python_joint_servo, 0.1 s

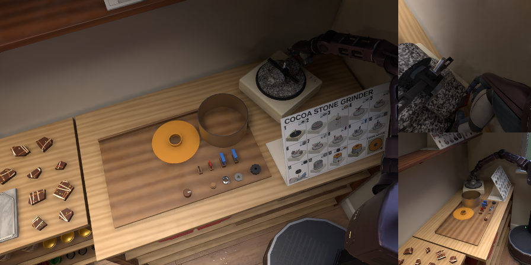R joints -41 111 8 68 111 -28 11, 484 -587 137, 1 -1 -100, 91 -42 1, 22, tips 13 15 90, 14 63 92, 5 37 54, -8 36 49, -19 35 44. Torso joints 631. Base. Camera 361 334 1156, 28 -38 -88, -88 -47 -7
arm.servo_j([-0.718, 1.935, 0.145, 1.191, 1.943, -0.496, 0.199])
arm.gripper.move(0.022)
arm.move_thumb(0.013, 0.015, 0.090)
arm.move_index(0.014, 0.063, 0.092)
arm.move_middle(0.005, 0.037, 0.054)
arm.move_ring(-0.008, 0.036, 0.049)
arm.move_little(-0.019, 0.035, 0.044)
torso.move(0.631)
base.move(0.000, 0.000, 0.000)

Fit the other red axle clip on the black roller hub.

arm.gripper.move(0.023)
arm.move_thumb(0.014, 0.015, 0.090)
arm.move_index(0.014, 0.064, 0.091)
arm.move_middle(0.005, 0.037, 0.060)
arm.move_ring(-0.008, 0.034, 0.054)
arm.move_little(-0.018, 0.033, 0.049)
